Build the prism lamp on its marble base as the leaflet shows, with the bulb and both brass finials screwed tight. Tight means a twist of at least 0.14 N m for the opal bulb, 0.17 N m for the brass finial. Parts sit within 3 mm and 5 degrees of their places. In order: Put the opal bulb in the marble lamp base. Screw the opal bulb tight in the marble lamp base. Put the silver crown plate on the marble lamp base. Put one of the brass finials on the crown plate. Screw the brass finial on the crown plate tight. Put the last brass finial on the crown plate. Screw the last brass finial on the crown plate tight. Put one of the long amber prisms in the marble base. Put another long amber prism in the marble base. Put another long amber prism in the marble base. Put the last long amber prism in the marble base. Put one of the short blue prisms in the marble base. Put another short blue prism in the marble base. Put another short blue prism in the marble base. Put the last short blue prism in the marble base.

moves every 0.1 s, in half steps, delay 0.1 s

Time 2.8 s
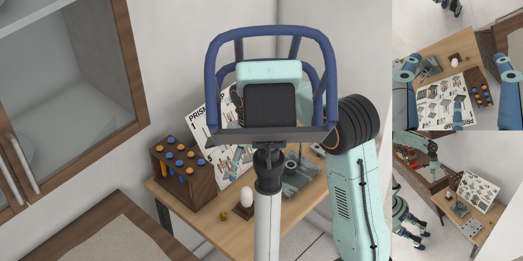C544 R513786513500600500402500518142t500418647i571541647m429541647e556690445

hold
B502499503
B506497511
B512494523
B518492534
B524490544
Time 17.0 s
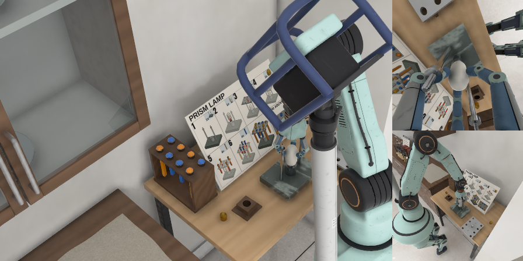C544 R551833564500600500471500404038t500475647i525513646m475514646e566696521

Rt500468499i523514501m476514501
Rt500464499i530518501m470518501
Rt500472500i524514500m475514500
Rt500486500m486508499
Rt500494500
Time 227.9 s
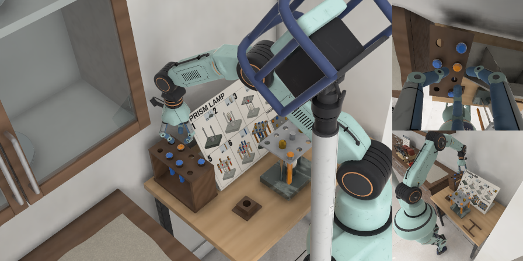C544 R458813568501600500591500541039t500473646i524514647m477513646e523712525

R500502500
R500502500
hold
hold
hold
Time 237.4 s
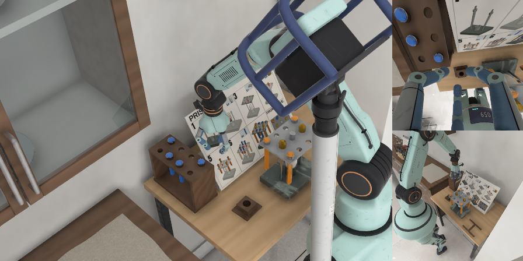C544 R486810552500600500600500510039t500473647i524513647m476514647e542690515

R438520490500498502500
R474518496
R494512498
R500508500
hold
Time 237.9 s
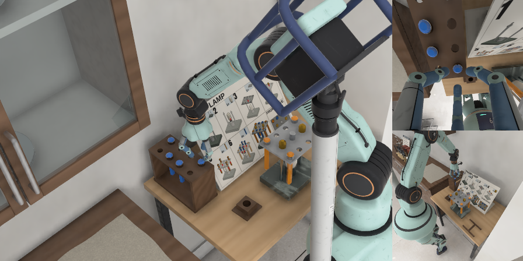C544 R475814550500600500599500511039t500473647i524513647m476514647e533696516

hold
R500500500
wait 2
R502518500
R502536500
R502540498
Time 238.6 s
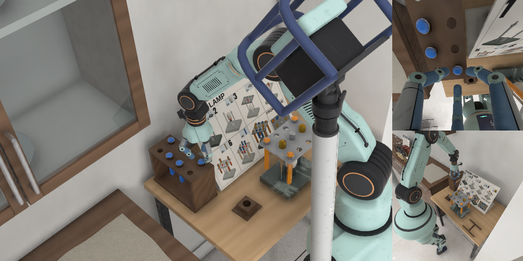C544 R475817550500600500599500511039t500473647i524513647m476514647e532697516

R500534498
R500522498
R500512500
hold
hold
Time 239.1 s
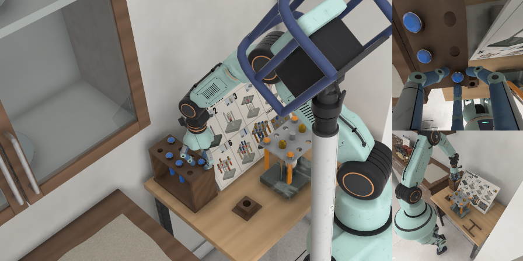C544 R475824550500600500599500511039t500473647i524513647m476514647e529700518

hold
Rt500506500i495497500m505497500
hold
Rt500506500i495497500m505497500
Rt500506500i495497500m505497500
Rt500506500i495497500m505497500
Rt500506500i495497500m505497500
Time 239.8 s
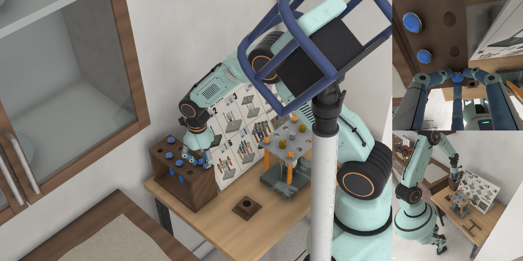C544 R475824550500600500599500511025t500480647i518510647m482511647e529700518

Rt500502499i498499499m502499499
Rt500507496i490495495m510495495
R502502500t500513493i483490490m517490490
Rt500517491i478488486m521488486
R500500500i479488487m521488487
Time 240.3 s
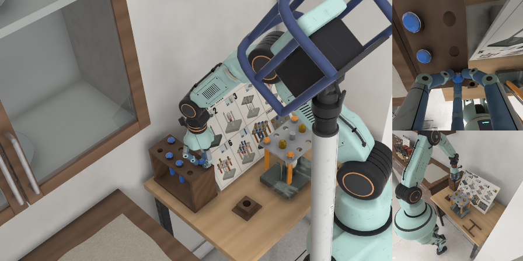C544 R476824550500600500599500511019t500484646i515509647m484509647e529700518

R500498500
R500488500m520488488
R500472502
R500450500
R502426498
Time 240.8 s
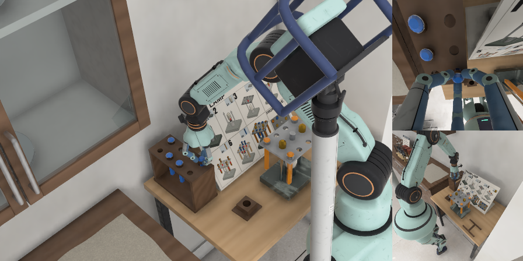C544 R476820550500600500599500511018t500484646i515508646m485509646e530699517

R500412498
R498410500
R498426500
R498450502
R498472502
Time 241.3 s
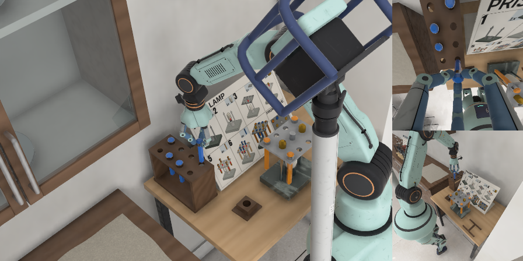C544 R475798550499600500599501511018t500484646i515508646m485509646e539690512

hold
hold
hold
R524494502
R550488504
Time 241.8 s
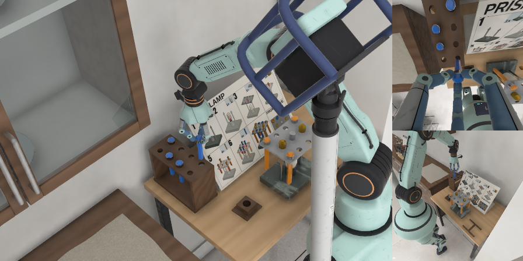C544 R476796550500600500599500511018t500484646i515508646m485509646e540690511

R578482506500498500500
R596478508500494498500
R604476508500492498500
R608474506498492498500
R610474506498492498500
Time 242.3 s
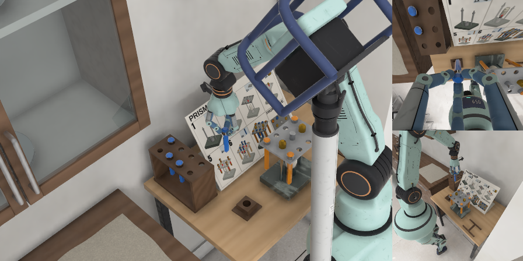C544 R499791552500600500599500515018t500484646i515508646m485509646e554681507

R608474508500492498500
R608474510500492498500
R608474510500492498500
R608476510500490498500
R610478512500490498500
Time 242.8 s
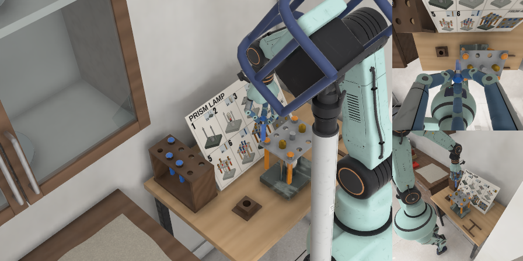C544 R529784555499600500597501522018t500484646i515508646m485509646e572675498

R610478512500492498500
R610482510500494496500
R604504510500494496500
R590530510500494498500
R556552506
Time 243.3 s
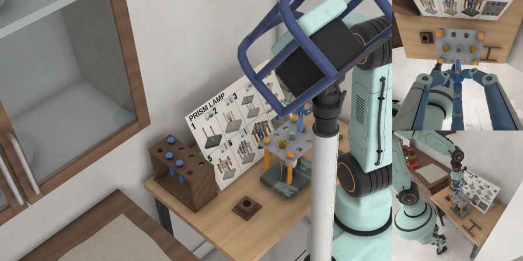C544 R558782558499600500596501529018t500484646i515508646m485509646e580673488

R522560504
R504554502
R500544500
R502552500
R502566500
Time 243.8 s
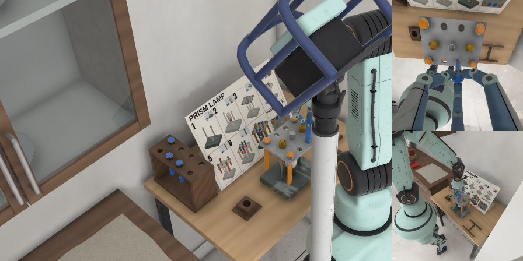C544 R563796559500600499595500530018t500484646i515508646m485509646e578674496

R500570504
R500568502
R500552500
R500534498
R500520498t500515492i479490487m519487488
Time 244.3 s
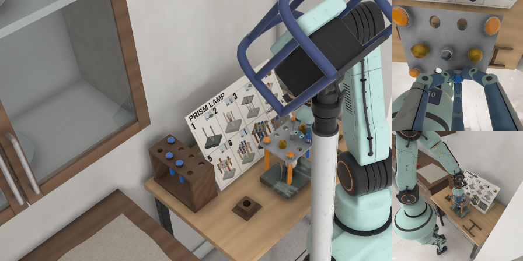C544 R563812559500600499595500530018t500484646i515508646m485509646e574678511

R498510498
hold
R500500500
hold
hold
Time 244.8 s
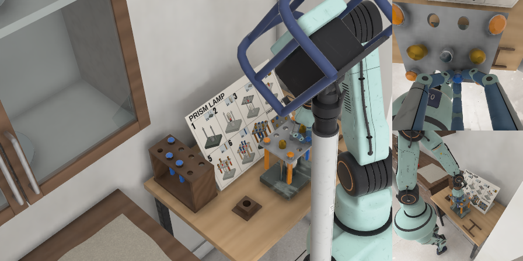C544 R563815559500600500595500530018t500484646i514509646m484508646e573679513

Rt500508497i490494495m511494495
Rt500499500i500499500m501500500
Rt500498500i502501500m498501500
R500502500t500496500i503502500m497502500
Rt500491500i508504500m493505500
Rt500491500i508504500m493505500
Ri506503500m496503500
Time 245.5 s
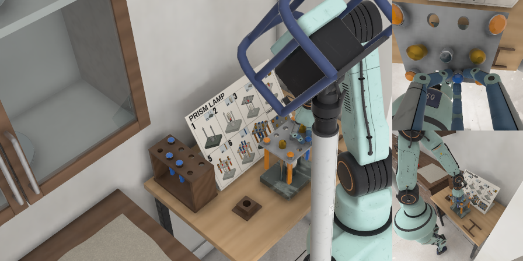C544 R563815559500600500595500530025t500480646i517511646m481510647e573679513

Ri502501500
R500488500
R498464500
R476454500
R438458496
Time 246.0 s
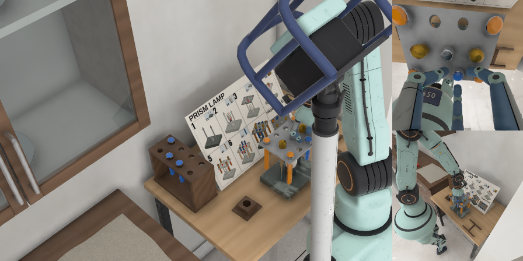C544 R562811559500600500595500530039t500472646i524514646m476513647e574678510

R406472494
R390488496
R388500494
R388504492
R386504490
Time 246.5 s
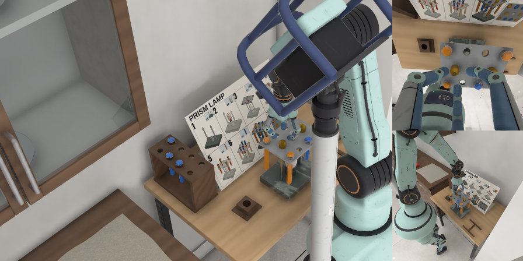C544 R539805557501600500595499530039t500472646i524514646m476513647e568678507

R388506492
R386508494
R388510494
R388512492
R388510492
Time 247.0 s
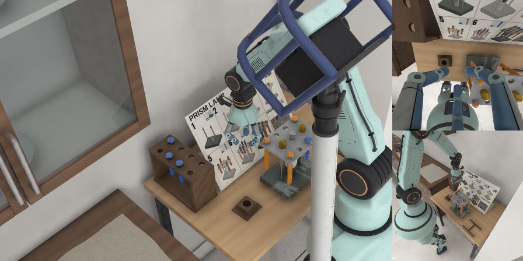C544 R511806555501600500595499530039t500472646i524514646m476513647e553683512

R388510492
R388508494
R388510494
R388510492
R394514490
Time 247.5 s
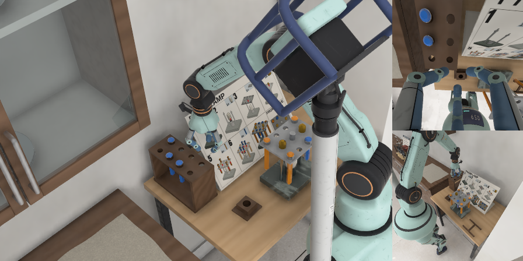C544 R478809552501600500595499530039t500472646i524514646m476513647e536694515

R406516492
R432518496
R466520500
R492518500
R500512500
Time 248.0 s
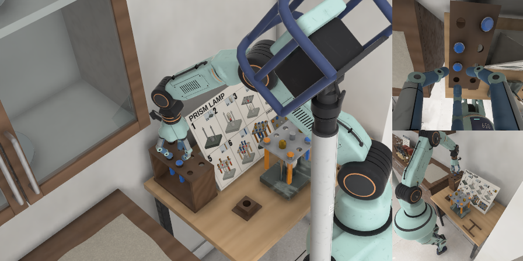C544 R457813550501600499595499530039t500472646i524514646m476513647e523705516

hold
hold
R502500502
hold
hold
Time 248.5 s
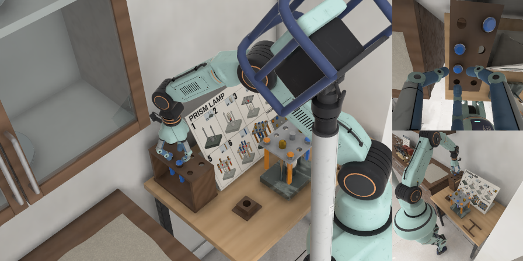C544 R457815550500600500595500530039t500472646i524514646m476513647e522706517

hold
R500520500500498500500
R500538500
R500542500500498500500
R500534500
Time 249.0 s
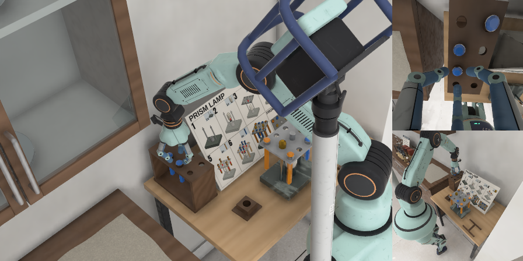C544 R457819550500600499595500531039t500472646i524514646m476513647e521708517

R500524500
R500510500
R502504500
hold
hold
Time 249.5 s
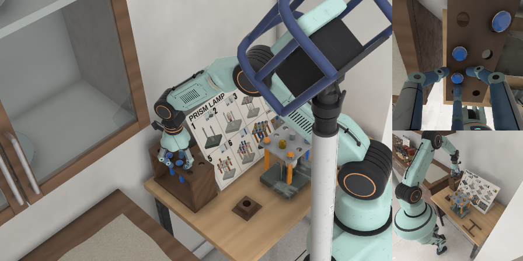C544 R457824550500600500595500531039t500472646i524514646m476513647e519710518

hold
Rt500505500i496497500m505497500
hold
Rt500505500i496497500m505497500
Rt500505500i496498500m505497500
Rt500505500i496498500m505497500
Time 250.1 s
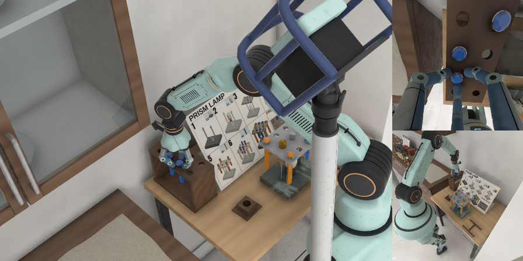C544 R457824550500600500595500531028t500478646i520511647m481511647e519710518

Rt500505500i496498500m505497500
Rt500499500i496498500m501500499
Rt500501500i499500500m502499499
Rt500507497i492496496m510494495
Rt500513495i487492493m516491492
Rt500512494i486492492
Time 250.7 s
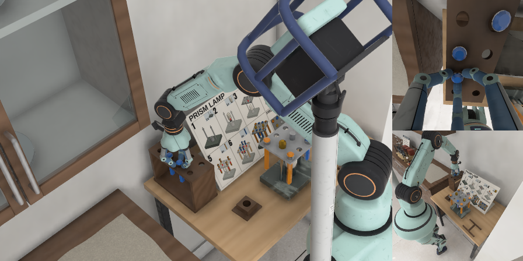C544 R457824550500600500595500531021t500481647i516509647m484509647e519710518

Rm514491492
R500490500t500511495
R502472500
R502448498
R500424498
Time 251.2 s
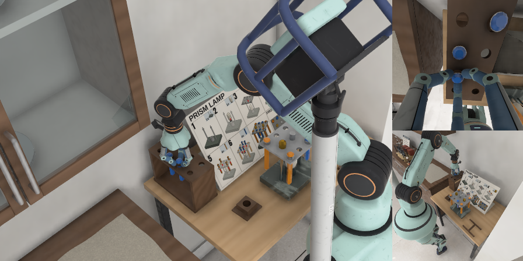C544 R457822550500600500595500531019t500482646i515509646m486509646e520709518

R500412500
R500408500t500512494i486492492m515490491
R500424502t500514494i484491491m517489490
R500450502t500512494i486492492m515490491
R498474502t500511495i487492493m514490492
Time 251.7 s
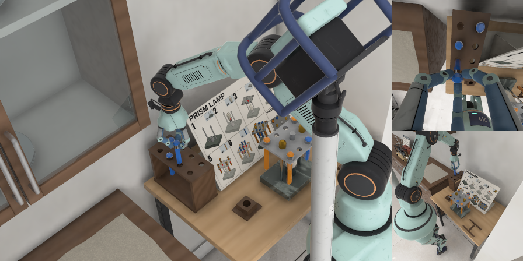C544 R458800550500600500595500531019t500482646i515509646m486509646e527700514

R498490500
R500498500
hold
hold
R522498498
R548494498
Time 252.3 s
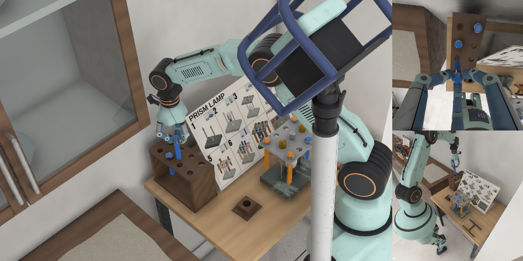C544 R458796551500600500595500531019t500482646i515509646m485508646e528699514

R576486500502502500500
R594484500
R606484500500504500500t500513494i485491492m515489491
R608484498t500515493i483490490m517488489
R608482496500504498500t500516492i482489489m519487488
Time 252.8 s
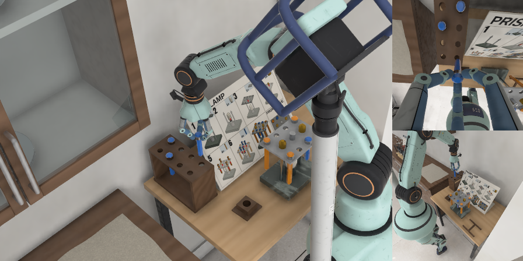C544 R476794551500600500595500530019t500482646i515509646m485508646e543688510

R608480496500504498500
R608480498500504498500
R608480500498504498500
R606480502498504498500
R606480500500504498500
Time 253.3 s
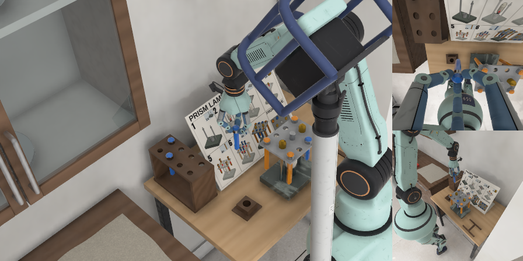C544 R508789550499600500597501526018t500482646i515509646m486508646e563678502

R606480498500504498500
R606480498500504498500
R606484500500504498500
R606490500500504496500
R600506500
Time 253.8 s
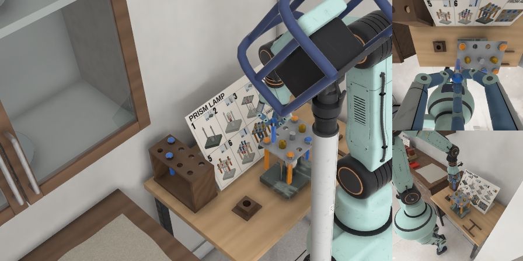C544 R534784550499600500597501523018t500482646i515509646m486508646e578673490

R588524502500502498500
R554540504
R520550504
R502548502
R500542500
